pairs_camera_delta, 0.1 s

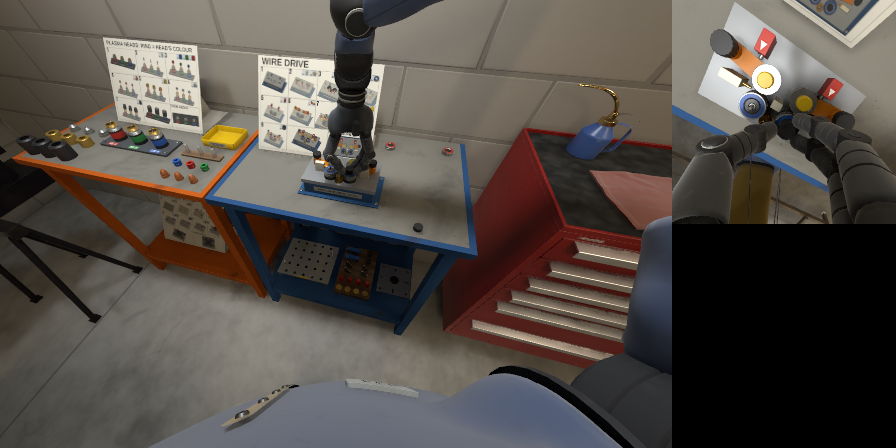R 35 -161 685, 0 64 77, 97 -18 14, 18, tips 0 -20 176, 15 20 178, -15 19 178. Base. Camera 535, 0 -63 -77

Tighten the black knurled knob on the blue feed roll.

position x=+0 y=+0 z=+0 rotation rx=+0.0 ry=-0.9 rz=-0.9 grip=-5 thumb thumb_x=+0 thumb_y=+5 thumb_z=+0 index index_x=+0 index_y=+1 index_z=+0 middle middle_x=+0 middle_y=-2 middle_z=+0 | base forward=+0 left=+0 turn_left=+0.0
